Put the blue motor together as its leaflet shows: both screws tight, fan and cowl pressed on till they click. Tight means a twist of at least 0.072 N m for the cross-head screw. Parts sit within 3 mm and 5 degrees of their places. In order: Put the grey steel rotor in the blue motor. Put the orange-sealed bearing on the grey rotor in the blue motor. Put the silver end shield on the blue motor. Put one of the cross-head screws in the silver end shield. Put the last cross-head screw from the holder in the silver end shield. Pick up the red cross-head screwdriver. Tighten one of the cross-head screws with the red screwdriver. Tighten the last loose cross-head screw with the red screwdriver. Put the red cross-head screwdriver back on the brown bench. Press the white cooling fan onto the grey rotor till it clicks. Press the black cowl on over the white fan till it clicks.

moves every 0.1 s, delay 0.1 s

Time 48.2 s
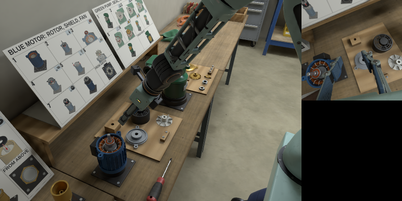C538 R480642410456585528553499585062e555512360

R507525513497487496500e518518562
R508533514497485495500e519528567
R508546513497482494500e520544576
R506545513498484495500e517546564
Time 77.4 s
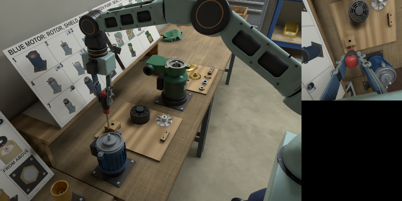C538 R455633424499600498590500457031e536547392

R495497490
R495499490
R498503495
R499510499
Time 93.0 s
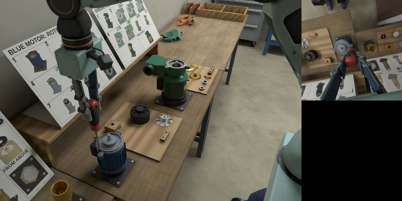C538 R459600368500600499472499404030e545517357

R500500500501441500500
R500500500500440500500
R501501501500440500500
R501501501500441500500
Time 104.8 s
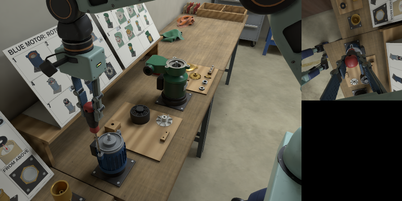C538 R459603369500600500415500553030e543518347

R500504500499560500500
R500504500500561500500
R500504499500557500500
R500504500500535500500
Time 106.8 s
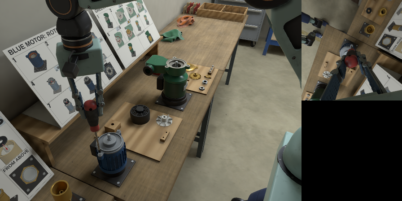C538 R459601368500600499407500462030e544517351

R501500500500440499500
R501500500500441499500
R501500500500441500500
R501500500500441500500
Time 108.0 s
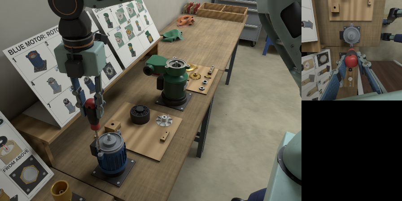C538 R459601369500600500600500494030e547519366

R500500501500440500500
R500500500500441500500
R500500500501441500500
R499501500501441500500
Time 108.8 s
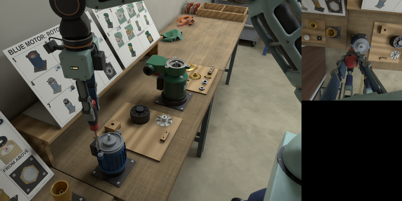C538 R459601369500600500508500600030e547523376

R500499499500500500500
hold
R500500500
R500501501
R501502501
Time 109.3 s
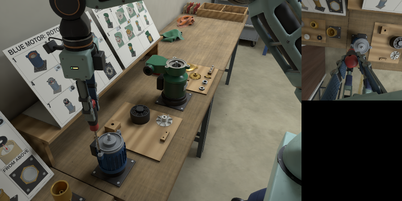C538 R459601369500600500508500600030e547523376

R501505501
R500506500500503500500
R500505500500522500500
R500504500500542500500
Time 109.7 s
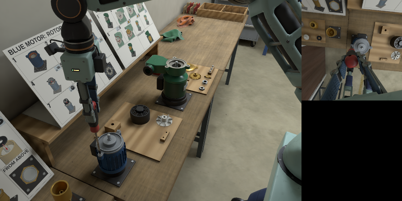C538 R459603369500600499509501600030e547523376

R500505499500551499500
R500505499500553499500
R500505500500554500500
R500505500500550500500
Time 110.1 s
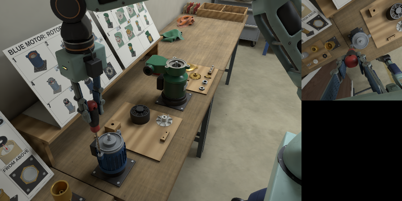C538 R460603369500600499578501563030e547520370

R500504500500532499500
hold
hold
hold
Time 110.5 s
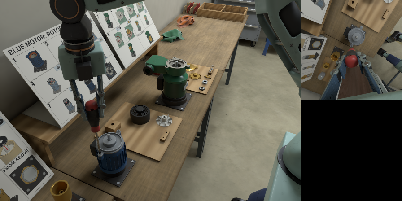C538 R460603369500600500595500530030e547520368

R500504500500525500500
R500504499500549500500
R499504498500558499500
R499504498499555499500
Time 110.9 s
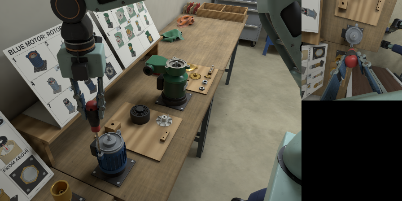C538 R460603369499600500600501495030e547519366

R500504499499534500500
R501504499500513500500
R500504500
hold
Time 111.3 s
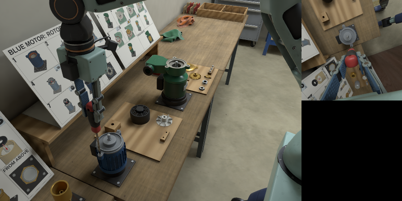C538 R460603368499600500585501447030e546518362

R500503500499501499500
R500497500499500499500
R500491500500497499500
R502483503500490500500
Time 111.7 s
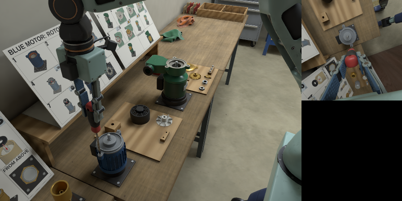C538 R459603369500600500585500447030e546518363

R504480507500482500500
R506482514500471500500
R508484520500461499500
R512487525500453500500
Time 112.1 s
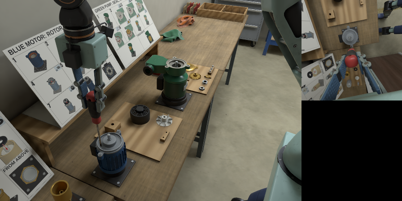C538 R461595372500600500596500472030e548517364

R513492528500448500500
R513498529501446500500
R512505529501447499500e510503522
R512512527501450499500e510505523
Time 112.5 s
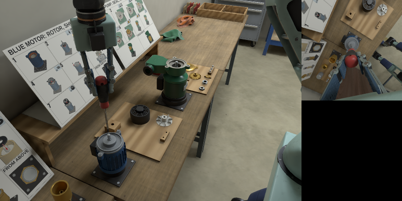C538 R466591383500600500590500544030e553517372

R510516523500456500500
R508517516500465500500
R505515510500476500500
R502509505500488500500
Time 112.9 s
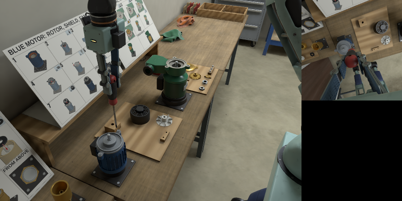C538 R470598393500600500544500590030e557519380

R500503502500496500500
hold
hold
R500501499
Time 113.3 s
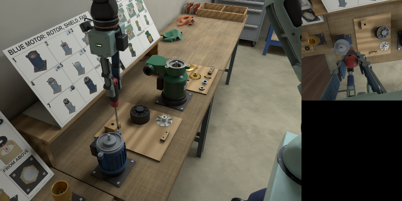C538 R471600394500600499533500594030e557519382

R501503499
R501505499
R500506500500504500500
R500505500500525500500
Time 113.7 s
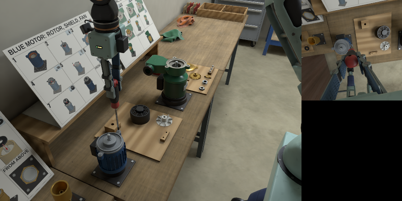C538 R471601394500600499534500594030e557519382

R500506500500547500500
R500506500500557500500
R500506500500560500500
R500506500500561499500
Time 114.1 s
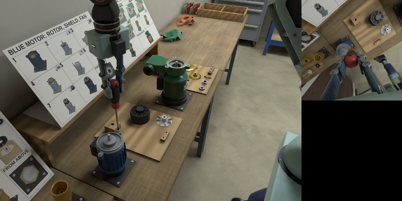C538 R471602394500600499586501551030e556517377

R500506499500560499500
R500506499500560499500
R500506500500560499500
R500506500500560499500
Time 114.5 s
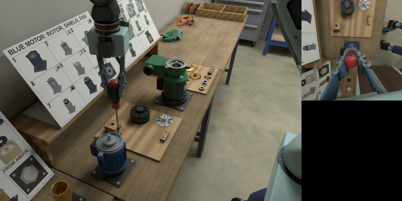C538 R471602393499600499597500475030e555516373

R500506500500561499500
R500505499500560500500
R500505500500560500500
R500505500499561499500
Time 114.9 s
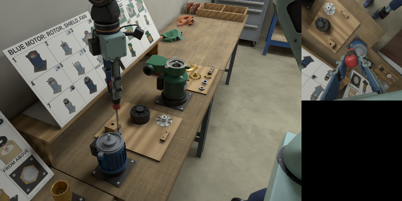C538 R471602393499600500530500405030e553515367

R499505500499560499500
R500505499500561499500
R500505499500560499500
R500505500499560500500
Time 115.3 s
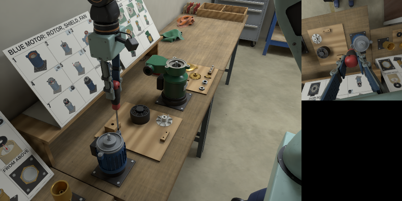C538 R471602393500600500454500411030e551515363

R500505500499560500500
R500505500499560500500
R499505500500560499500
R499504500499560499500
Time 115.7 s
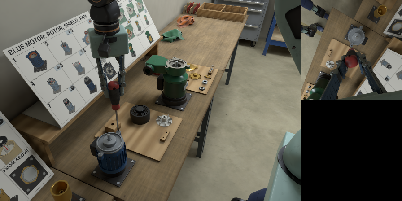C538 R471602393499600500402499481030e550514359

R500504500500560500500
R501504500500561500500
R500504500500560500500
R500504500500561500500
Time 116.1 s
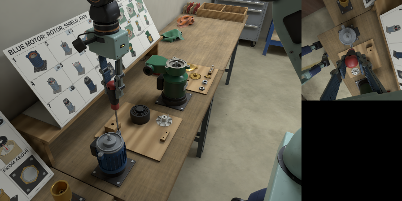C538 R471602393500600500424500565030e548515355

R500504500500561500500
R500504500500559500500
R500504500500556500500
R500504499500535500500
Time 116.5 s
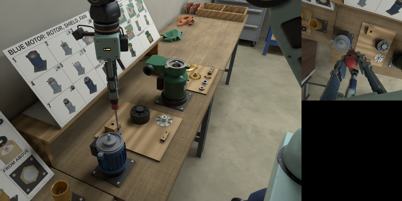C538 R471602394500600499514501599030e545516350

R500504499500513500500
hold
hold
R499498499
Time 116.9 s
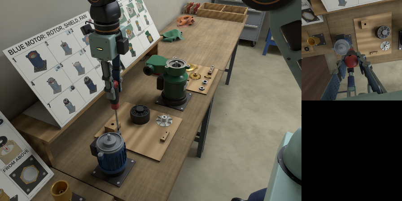C538 R471602394500600500535501594030e545516349

R499493499500496499500
R500492499500475499500
R500496501500453500500
R500500501500443500500
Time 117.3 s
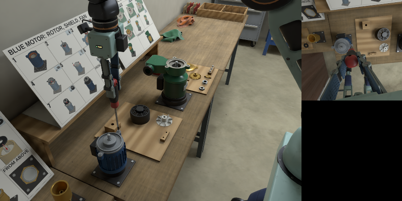C538 R471600393501600500509500600030e546516351

R500501500500441500500
R500500500500440500500
R500499500500440500500
R499499500500440500500
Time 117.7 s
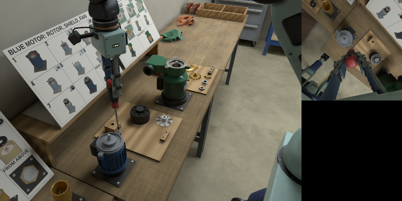C538 R471600393500600500429500570030e548515355

R500500500500441500500
R500500500500441500500
R500500500500441500500
R500500500501441500500
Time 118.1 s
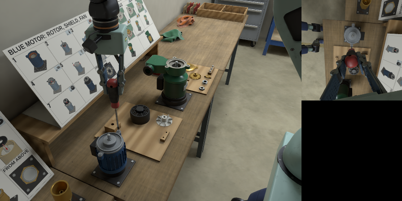C538 R471600393500600499400500499030e549514358

R501500500501440500500
R501500499500441499500
R500500500500440499500
R500501500500441500500
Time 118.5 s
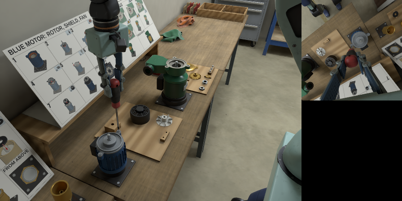C538 R471600393500600500439500421030e551514362

R501500500500440500500
R501500500501440500500
R500500501501440500500
R500500501500440499500
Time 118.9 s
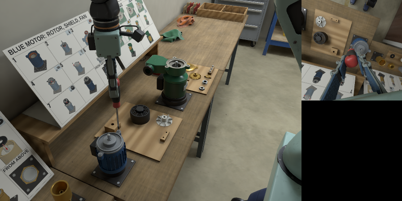C538 R471600393500600500534500406030e553515367

R500500501500441499500
R500500500500441500500
R500500500500440500500
R500500500501440500500
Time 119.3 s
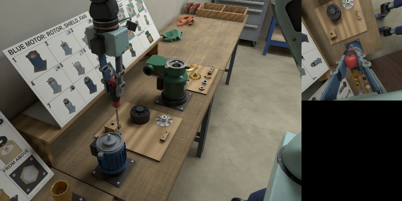C538 R471600394500600499595499468030e554516372

R500501500500441500500
R500500500500441500500
R500500501500440500500
R500500501500441500500
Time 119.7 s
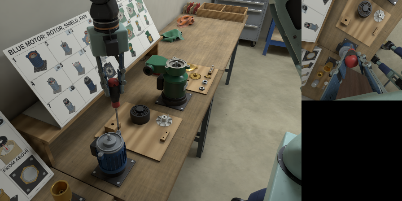C538 R471600394500600500584500554030e556517377

R500500500500444500500
R500500500500465500500
hold
R500500500
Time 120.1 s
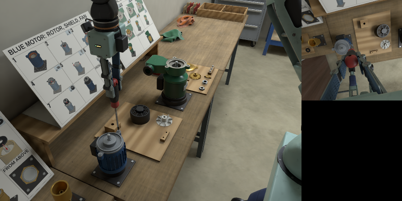C538 R471601394500600500535500594030e557518380

R500500500500500500500
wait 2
R499501500
R499502500
R500504500
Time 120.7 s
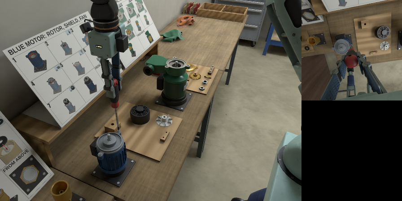C538 R471601394500600499534500594030e556519380

R500506500500504500500
R500505500500525500500
R500505499500547500500
R500505499500557500500
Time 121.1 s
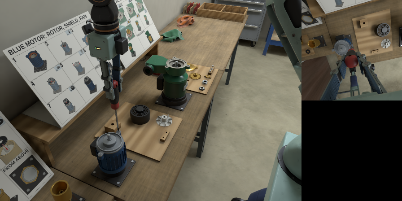C538 R471602394500600499556501583030e556518378

R500505499500560500500
R500505500500560500500
R500505500500561500500
R500505500500560500500
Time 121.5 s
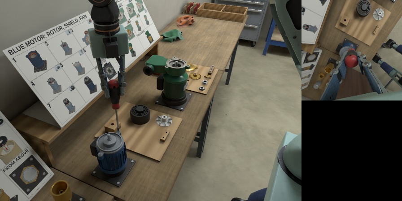C538 R471602393500600500598500520030e555516374

R500505500500560500500
R499505500500561500500
R499505500500560500500
R499505500500560500500
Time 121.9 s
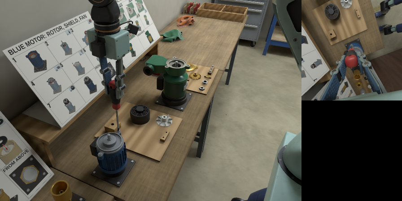C538 R471602393500600499576500435030e554515369

R500505500500560500500
R500505500500560500500
R500505500500560500500
R499505500500560500500
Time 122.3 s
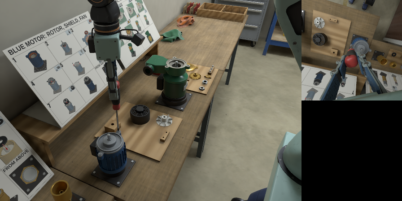C538 R471602393499600500497500400030e552515364

R499505500499561500500
R500505500499560500500
R500505500500560500500
R500505500500560500500
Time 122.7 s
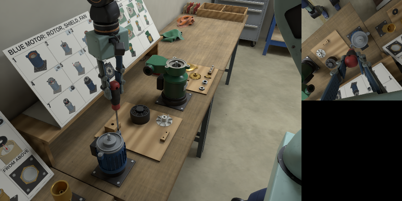C538 R471602393499600500414499449030e550515359

R499505500499561500500
R500505500499561500500
R499504499500560500500
R500504499500560500500
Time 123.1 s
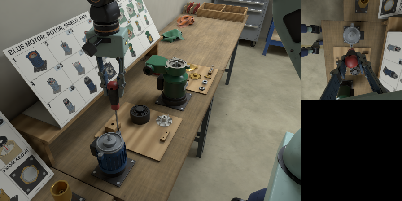C538 R471602394500600500407500536030e548515355

R500504500499561500500
R500504500499560500500
R500504499500560500500
R500504499500560500500
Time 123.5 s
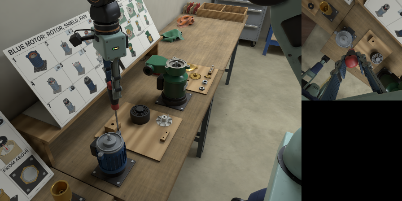C538 R471602394500600499460501592030e546516352

R500504499500556500500
R499504500500536500500
hold
hold
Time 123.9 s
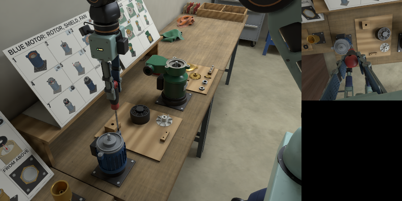C538 R471602393500600500533500594030e544517348

R500504500
R500503500
R500498500
R499493499500496500500
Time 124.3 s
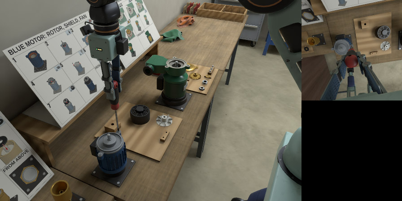C538 R471602393500600500534500594030e544517348

R500492499500475500500
R500496500500453500500
R500499501500443499500
R499500501500441499500
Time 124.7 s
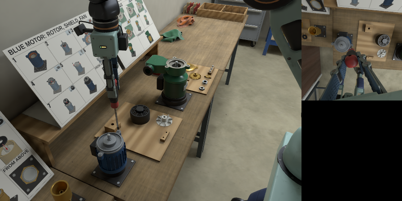C538 R471600393500600500488500599030e546516351

R499500500500440500500
R500500500500440500500
R501500500500440500500
R500500499500440500500
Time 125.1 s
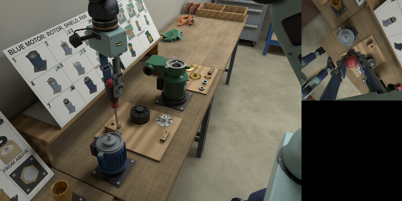C538 R471600393500600500421500562030e547515354

R500500500500440500500
R500500500500441499500
R500500500500441499500
R500500500500440500500
